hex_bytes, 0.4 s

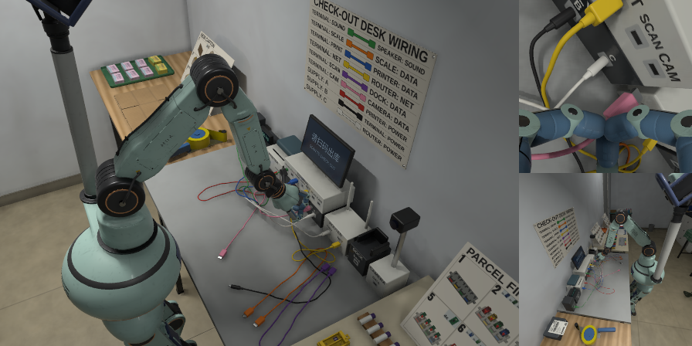R 139 1012 1035, 55 80 24, 72 -30 -63, 1, tips 0 -8 133, 6 4 130, -8 6 133. Base. Camera 1112, 0 63 77, 100 0 0

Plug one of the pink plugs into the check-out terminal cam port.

83E818847800800800FFF800800800800800800800800800800800800
